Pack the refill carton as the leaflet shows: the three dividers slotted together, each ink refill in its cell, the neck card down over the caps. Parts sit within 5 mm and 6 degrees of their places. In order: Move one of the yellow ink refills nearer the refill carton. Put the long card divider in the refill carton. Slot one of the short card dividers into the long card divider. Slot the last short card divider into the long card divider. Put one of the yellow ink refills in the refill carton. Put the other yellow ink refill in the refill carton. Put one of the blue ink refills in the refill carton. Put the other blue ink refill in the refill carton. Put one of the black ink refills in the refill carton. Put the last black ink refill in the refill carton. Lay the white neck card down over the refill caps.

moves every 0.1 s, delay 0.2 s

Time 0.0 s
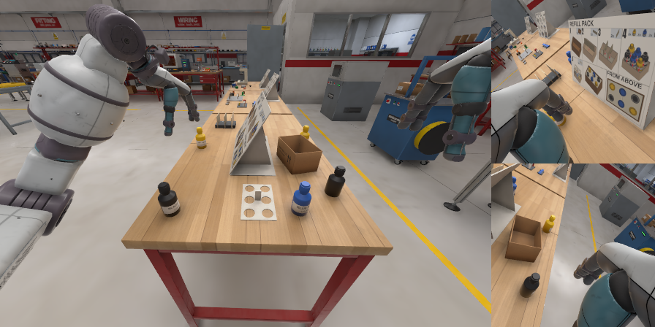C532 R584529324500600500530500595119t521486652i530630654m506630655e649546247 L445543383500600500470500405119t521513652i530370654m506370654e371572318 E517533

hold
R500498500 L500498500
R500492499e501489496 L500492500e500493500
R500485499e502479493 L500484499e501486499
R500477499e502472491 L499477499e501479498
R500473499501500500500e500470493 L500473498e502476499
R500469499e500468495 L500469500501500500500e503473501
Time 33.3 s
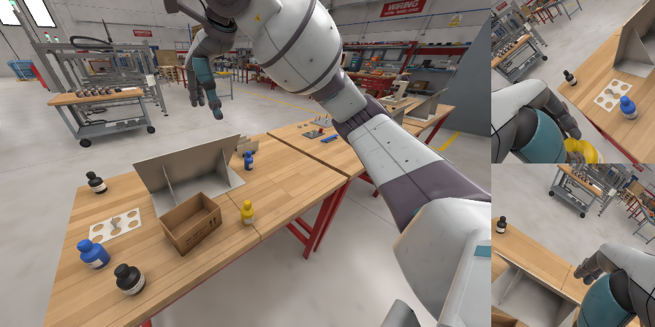C534 R470530365500600500444500583119t521486652i530630654m506630655e579540364 L355563267500600500525500403019t521464654i530426654m506422654e353566145 E466534

B512463501
B512464500
B511466500
B510468501
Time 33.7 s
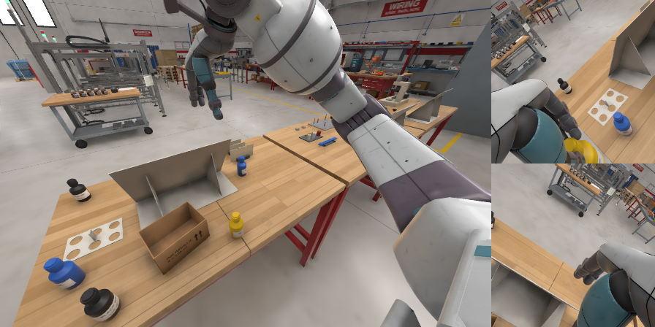C534 R470530365500600500444500583119t521486652i530630654m506630655e578540364 L355563267500600500525500403019t521464654i530426654m506422654e353566145 E466534

B510470501
B509473501
B508475500
B507477500
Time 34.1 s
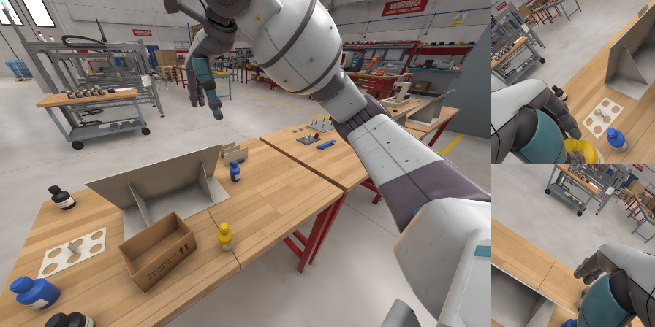C534 R470530365500600500444500583119t521486652i530630654m506630655e578540363 L355563267500600500525500403019t521464654i530426654m506422654e353566144 E466534

B507480500
B506483501
B505486501
B504488500
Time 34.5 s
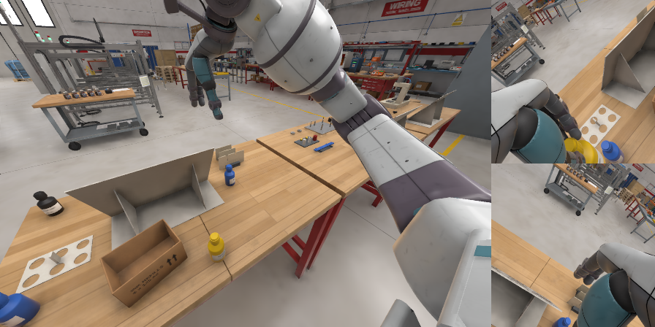C534 R470530365500600500444500583119t521486652i530630654m506630655e578540363 L355563267500600500525500403019t521464654i530426654m506422654e352566144 E466534

B503491500
B502494500
Lt502483495m501509497
hold
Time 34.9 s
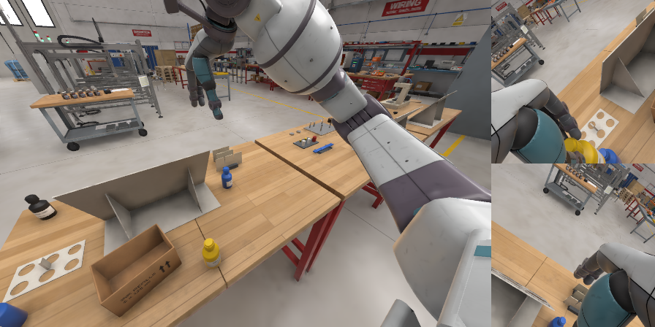C534 R470530365500600500444500583119t521486652i530630654m506630655e577540362 L355563267500600500525500403019t521464654i530426654m506422654e352566143 E466534

hold
hold
R500501499499500501500
R498502498498500502500
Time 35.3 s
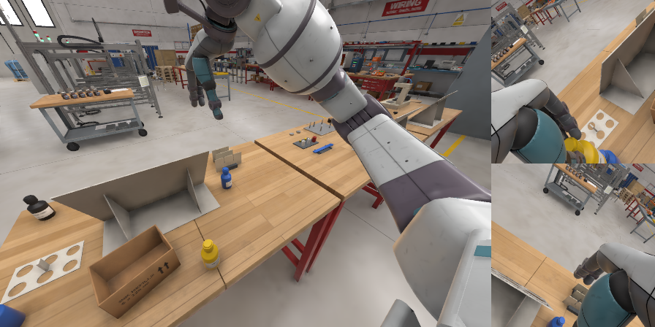C534 R470530365500600500444500583119t521486652i530630654m506630655e578540362 L355563267500600500525500403019t522463653i530425655m506422654e352566144 E466534

R496503496496500503500e502500499
R493504494495500504500e504500499
R492505491493500505500e505502499
R490507488490500507500e505505499
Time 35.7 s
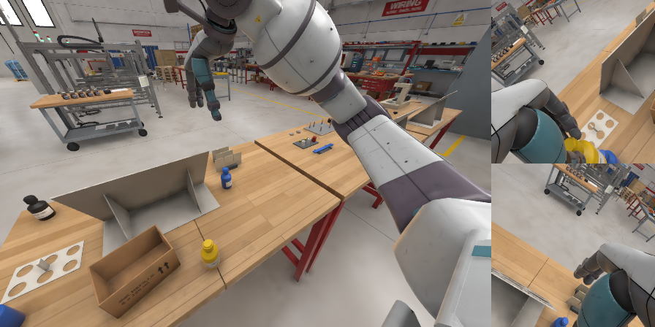C534 R468531364498600496444502583119t521486652i530630654m506630655e578541362 L355563267500600500525500403019t522463653i530425655m506422654e352566143 E466534

R488506486488500509500e506504498
R487506483485501510500e508506498
R486506480483502510500e508506498
R486505478480503511500e510506497
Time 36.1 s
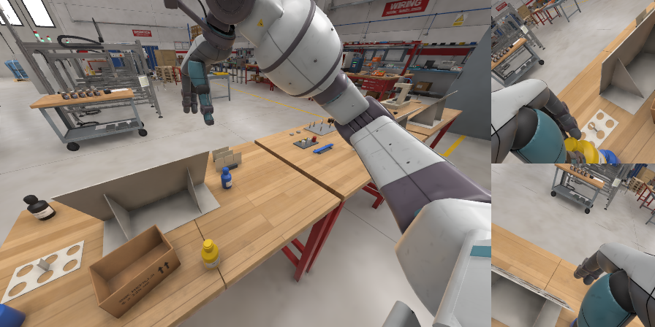C534 R463533358488598483443507582119t521486652i530630654m506630655e581542361 L355563267500600500525500403019t522463653i530425655m506422654e352566143 E466534

R485502476477503512500e510508497
R485499474474504513500e512508496
R485496473471505513500e512509496
R486491473468507513500e513508495
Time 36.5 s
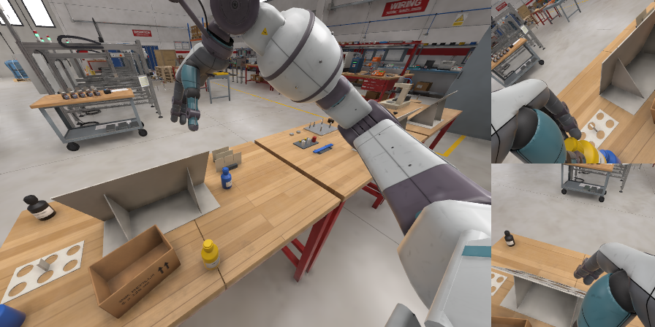C534 R457533347473586457444522580119t521486652i530630654m506630655e584545360 L355562267500600500525500403019t522463653i530425655m506422654e352566144 E466534

R487488474465508512500e514510495
R488481476461509512500e515509494
R490477480458510511500e517508493
R492472486455511509500e518508493
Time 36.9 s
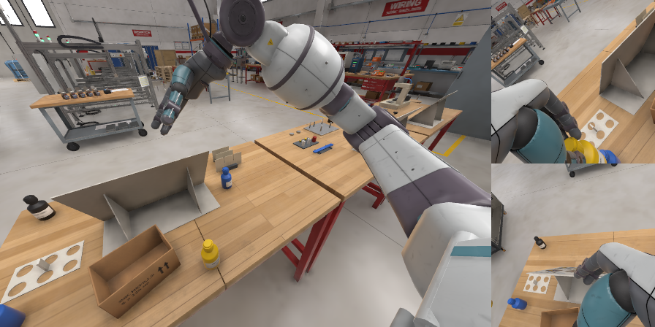C534 R450528335455554429446547570119t521486652i530630654m506630654e589548358 L355562267500600500525500403019t522463653i530425655m506422654e352566143 E466534

R493468493452512508500e516509493
R495466503449512507500e518509492
R497465512446513505500e519508491
R499467523444513504500e518507491
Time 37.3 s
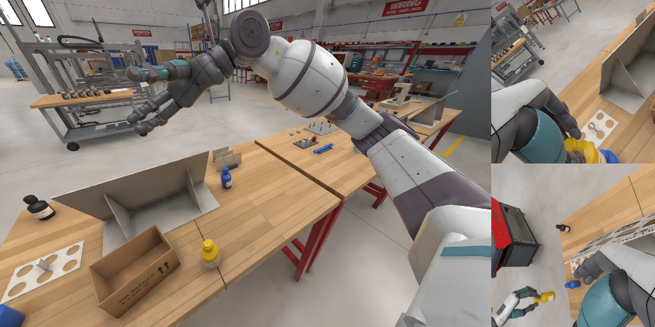C534 R446514330439498421447576539119t521486652i530630654m506630654e596551356 L355562267500600500525500403019t522463653i530425655m506422654e352565144 E466534

R501470533442513503500e517508491
R503476544440513502500e518507490
R505482552438512501500e518505490
R506489559439511502500e516504491
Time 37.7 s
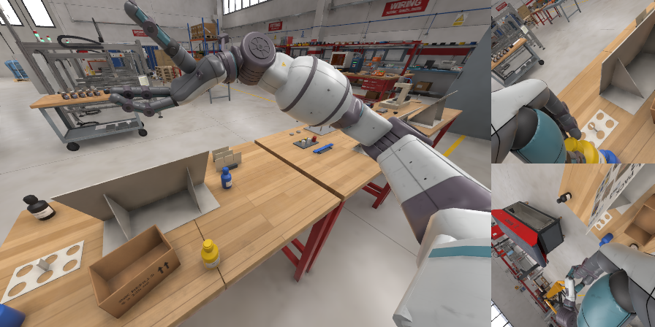C534 R445498341429445457446583484119t521486652i530630654m506630654e603553352 L355562267500600500525500403019t522463653i530425655m506422654e352565143 E466534

R507493563441511503500e512502493
R507493566446511504500e507499496
R507494565450511505500e505496498
R507496564454511505500e499493501
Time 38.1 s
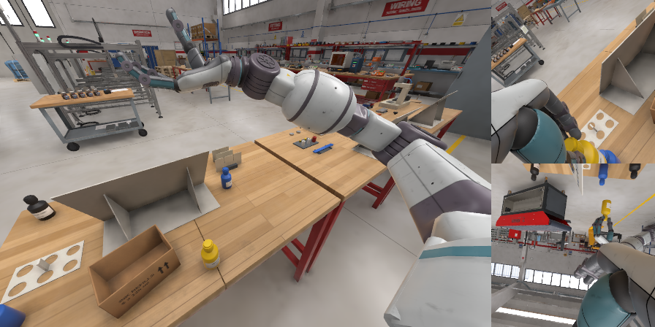C534 R447493368429433522438546436119t521486652i530630654m506630654e608554349 L355563267500600500525500403019t522463653i530425655m506422654e352566143 E466534

R507499562456511505500e498490502
R508505559458511505500e498490502
R509511555458511504500e498489502
R510518551459510503500
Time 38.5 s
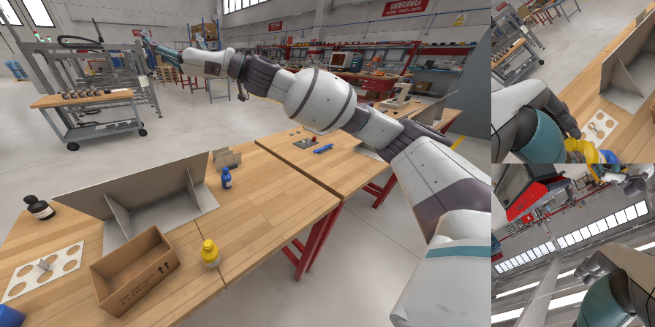C534 R450493395439458567427498432119t521486652i530630654m506630654e607550350 L355563267500600500525500403019t522463653i530425655m506422654e352565143 E466534

R511525547458511502500
R512530544458512502500
R513534541457513502500
R513536537458514502500
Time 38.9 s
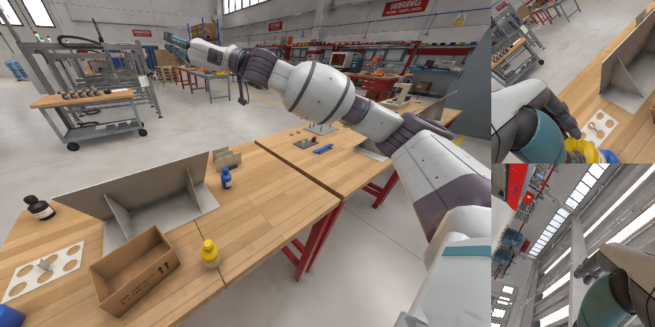C534 R455503417452502588419461456119t521486652i530630654m506630654e606546351 L355563267500600500525500403019t522463653i530425655m506422654e352566143 E466534

R513535531461515501500e489490506
R514534525464516500500e488489506
R514531519466516500500e488489506
R514528512468516500500e487489506
